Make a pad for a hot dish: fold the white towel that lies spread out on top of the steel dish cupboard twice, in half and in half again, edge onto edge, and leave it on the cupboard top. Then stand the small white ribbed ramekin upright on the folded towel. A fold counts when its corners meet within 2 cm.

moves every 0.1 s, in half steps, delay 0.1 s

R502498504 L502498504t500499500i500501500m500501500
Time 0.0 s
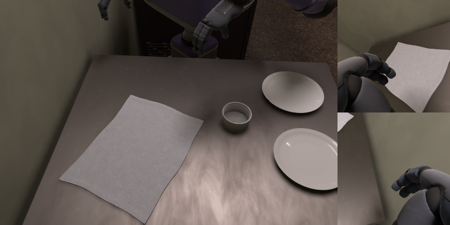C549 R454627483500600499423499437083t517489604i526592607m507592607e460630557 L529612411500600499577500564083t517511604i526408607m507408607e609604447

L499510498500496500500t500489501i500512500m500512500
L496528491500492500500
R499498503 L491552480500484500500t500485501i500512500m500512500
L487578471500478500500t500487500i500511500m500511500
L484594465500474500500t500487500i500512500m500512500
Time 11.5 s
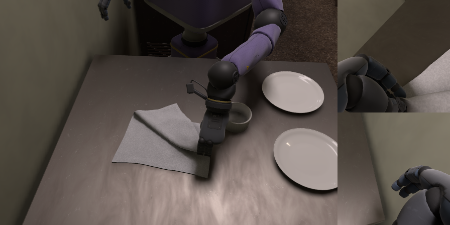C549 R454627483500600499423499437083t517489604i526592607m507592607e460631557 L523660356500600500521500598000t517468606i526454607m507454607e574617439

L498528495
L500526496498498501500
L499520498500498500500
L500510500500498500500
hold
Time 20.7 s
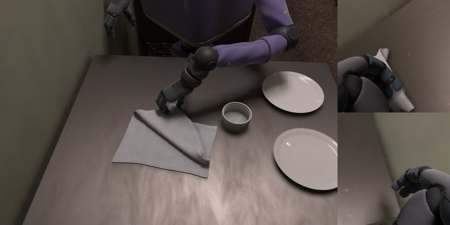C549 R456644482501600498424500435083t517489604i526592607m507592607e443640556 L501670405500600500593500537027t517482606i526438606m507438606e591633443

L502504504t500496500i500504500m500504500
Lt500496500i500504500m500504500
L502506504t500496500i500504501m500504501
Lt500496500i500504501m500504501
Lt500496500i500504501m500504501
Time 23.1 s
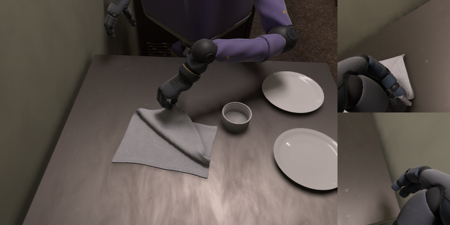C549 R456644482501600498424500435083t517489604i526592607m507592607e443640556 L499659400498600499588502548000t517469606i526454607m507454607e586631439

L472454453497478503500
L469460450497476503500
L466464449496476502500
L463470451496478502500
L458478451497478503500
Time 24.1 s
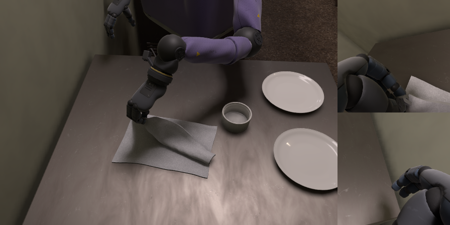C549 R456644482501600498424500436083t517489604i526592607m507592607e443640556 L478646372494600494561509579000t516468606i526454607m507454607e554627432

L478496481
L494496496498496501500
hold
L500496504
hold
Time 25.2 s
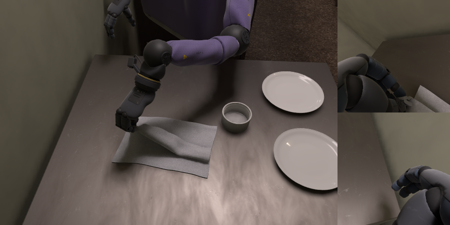C549 R456644482501600498424500436083t517489604i526592607m507592607e443640556 L473648367495600493552509585000t516468606i526454607m507454607e545625433

L470538487505476496500
L475538489505482496500m500513493
L480536494501488497500
L483532497500492500500
L484530498500496500500
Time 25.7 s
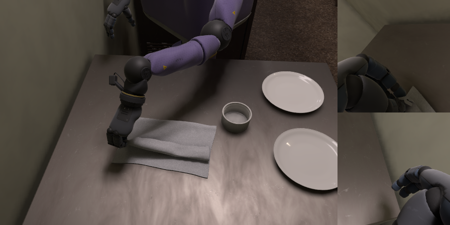C549 R456644482501600498424500435083t517489604i526592607m507592607e443640556 L466660363499600496537504593000t516468606i526454607m507454607e533622435

L487528499
L487522501
L495510502
L497500503
hold
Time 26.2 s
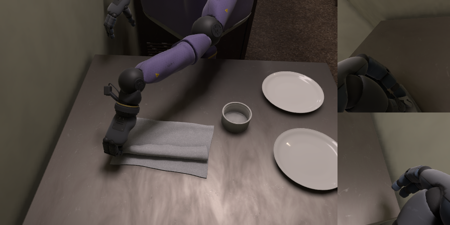C549 R456644482501600498424500435083t517489604i526592607m507592607e443640556 L463666362499600497536504593000t516468606i526454607m507454607e528620436

L502496504
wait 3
L502494504t504473487i500516490m500508496
L502492504t502496497i500496498m500491500
L501492502t501521501i500479501m500478501
L500492500t501529500i500474501m500473501
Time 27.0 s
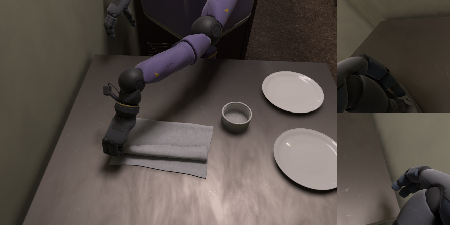C549 R456644482501600498424500435083t517489604i526592607m507592607e443640556 L463666362499600497536504593002t516468605i526451606m507451606e528620436

L499488492t501531499i500472499m500477500
L498480486t500517499i500484499m500484499
L497464488t500506499i500493499m500493499
L501450493
L513440501496498502500
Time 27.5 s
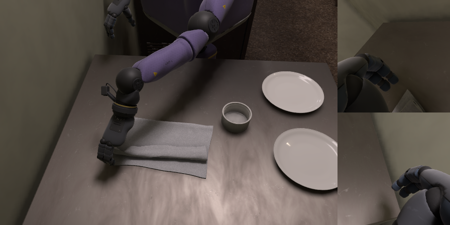C549 R456644482501600498424500435083t517489604i526592607m507592607e443640556 L462660359499600497536504593060t517498606i526422607m507422607e525614435

L530440508493496503500
L551462516490494502500
L564484520486494504500
L570496523485494505500
L584500526481492506500
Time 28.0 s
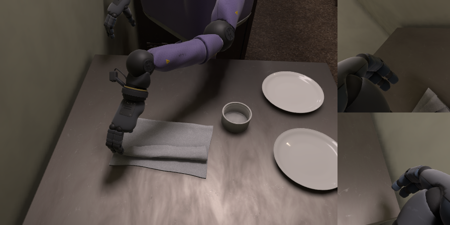C549 R456644482501600498424500435083t517489604i526592607m507592607e443640556 L473651361496599487532514594060t517497606i526422607m507422607e544627434

L601500529477490508500e620546514
L602500531477490508500e620534518
L591498527479490507500e602522522
L569500522485492505500e574514519
L546498514488494503500
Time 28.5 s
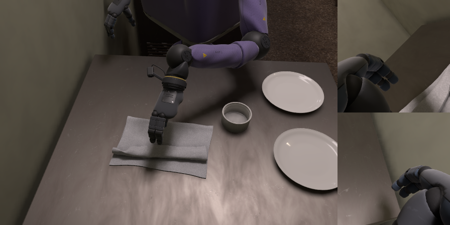C549 R456644482501600498424500435083t517489604i526592607m507592607e443640556 L498651367492594467522534591060t517497606i526422607m507422607e574635439

L526498508
R499496503
hold
hold
L504516498500498500500
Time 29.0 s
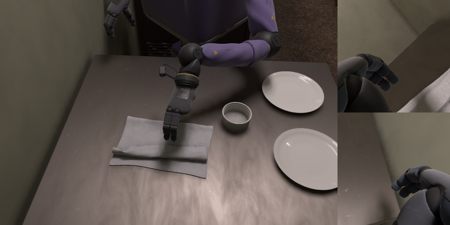C549 R455644482501600498424500435083t517489604i526592607m507592607e443640556 L502651368492593463520538590060t517497606i526422607m507422607e577636440

L507538492500494500500
L507550486500494500500
R501498502 L502548479500496500500
L497534469
L491514460
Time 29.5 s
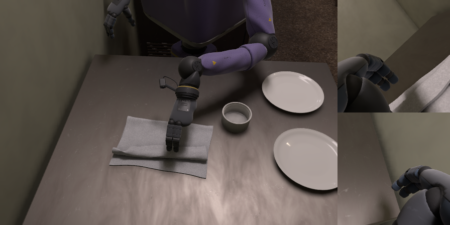C549 R455644482501600498424500436083t517489604i526592607m507592607e443640556 L504661365493593464517537591060t517497606i526422607m507422607e575638442

L491502456
L491496456
L491494456
L491494456
L490494454
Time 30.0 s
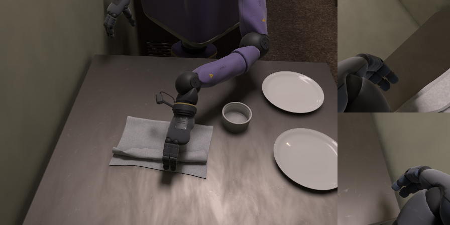C549 R456644482501600498424500435083t517489604i526592607m507592607e443640556 L501664351493593464517537591060t517497606i526422607m507422607e565635438

L490494454
L489494457
L489492457
L492476462
L498460472500504500500
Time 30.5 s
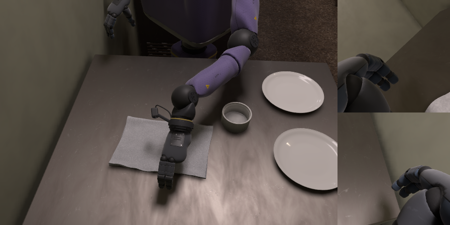C549 R456644482501600498424500435083t517489604i526592607m507592607e443640556 L499663339493593464517537591060t517497606i526422607m507422607e555630434

L512456492501520497500
L527462512502536495500
L536476526503546492500
L537486534505550491500
L536490536507550492500
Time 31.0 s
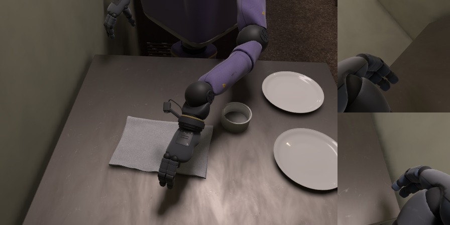C549 R456644482501600498424500435083t517489604i526592607m507592607e443640556 L504655338488594468543533584060t517497606i526422607m507422607e569623429

L537490534507552492500
L539490533506552493500
L539490533506552493500
L537490534507550492500
L536488532505552491500
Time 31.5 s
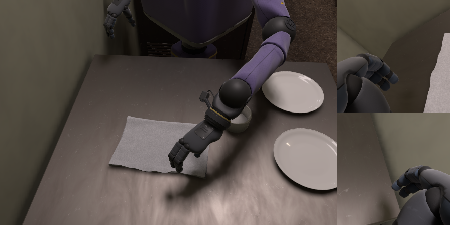C549 R456644482501600498424500435083t517489604i526592607m507592607e443640556 L513653347483597481579525556060t517497606i526422607m507422607e581616428

L536488532505552491500
L535488533506552493500
L535490533506552493500
L535490533505552491500
L534490531505550491500
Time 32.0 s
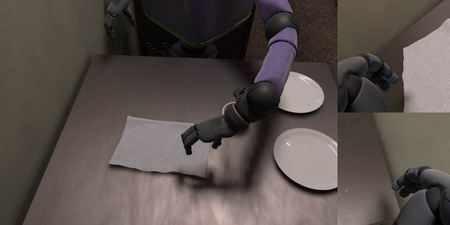C549 R456644482501600498424500435083t517489604i526592607m507592607e443640556 L523651355484599494598516513060t517497606i526422607m507422607e578612426

L531490530505544491500
L522492525504532494500
L515494518503522497500
L509496509501512497500
hold
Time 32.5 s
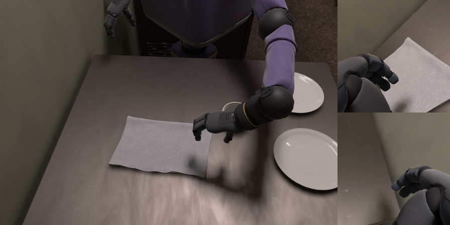C549 R456644482501600498424500435083t517489604i526592607m507592607e443640556 L529650361489599502598511482060t517497606i526422607m507422607e572607423

hold
L501496506
hold
hold
L494510505498496501500t500495500i500506500m500506500
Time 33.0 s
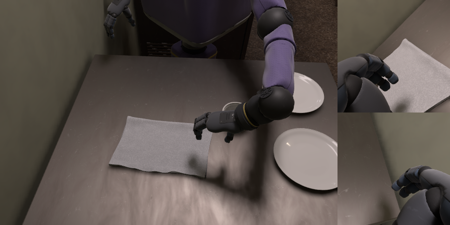C549 R456644482501600498424500435083t517489604i526592607m507592607e443640556 L529650361489599502598511482060t517497606i526422607m507422607e572607423

L485526507496490500500i500510500m500510500
L477546508494486501500t500495500i500505500m500505500
L475556507492484501500t500495500i500505500m500505500
L479556507492488501500t500496500
L487548506494492501500t500496500
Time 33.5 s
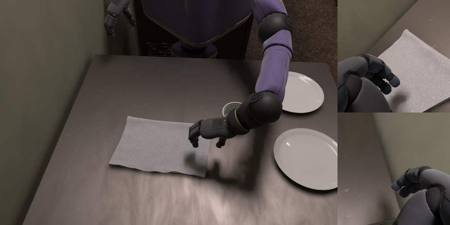C549 R456644482501600498424500435083t517489604i526592607m507592607e443640556 L524661361489599496599510491046t517491606i526430607m507430607e575615427

L494534505t500496500i500503499m500502499
L498522505t500488499i500509498m500505499
L500512504t500497500i500503500m500502500
L502506504t500501500i500499500m500499500
L501502502i500496501m500496501
